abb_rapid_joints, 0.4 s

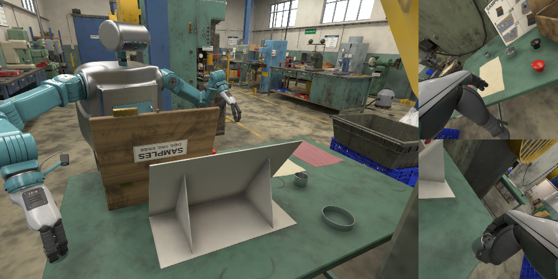R joints 86 55 -76 63 76 -53 9, 652 -452 96, 1 0 -100, 100 -1 1, 32, tips 15 21 124, 22 68 125, 4 69 125. L joints -2 56 37 135 64 -96 21, 380 410 153, 0 0 -100, -100 0 0, 96, tips 15 12 123, 21 -106 124, 4 -106 125. Torso joints 280. Base. Camera 1135 -472 502, -66 65 -38, 69 72 2
T_ROB_R: MoveAbsJ [86.0,55.0,-75.5,62.9,76.0,-53.4,9.3], vmax, fine, tool0;
T_ROB_R: g_MoveTo 32.1;
T_ROB_R: Set_thumb [14.7,21.0,124.3];
T_ROB_R: Set_index [21.5,67.7,125.1];
T_ROB_R: Set_middle [4.0,68.7,125.4];
T_ROB_L: MoveAbsJ [-1.5,56.4,37.0,135.3,63.9,-95.5,21.0], vmax, fine, tool0;
T_ROB_L: g_MoveTo 96.0;
T_ROB_L: Set_thumb [15.1,12.0,123.1];
T_ROB_L: Set_index [21.2,-105.7,124.2];
T_ROB_L: Set_middle [4.0,-106.2,125.3];
Set_torso [280.2];
Set_base [0.0,0.0,0.0];

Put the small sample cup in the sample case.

T_ROB_R: MoveAbsJ [86.4,70.7,-73.5,88.4,74.1,-59.7,20.3], vmax, fine, tool0;
T_ROB_R: g_MoveTo 17.4;
T_ROB_R: Set_thumb [16.3,42.3,119.0];
T_ROB_R: Set_index [20.5,54.3,121.5];
T_ROB_R: Set_middle [4.3,61.9,122.7];
Set_base [-0.1,0.0,0.0];
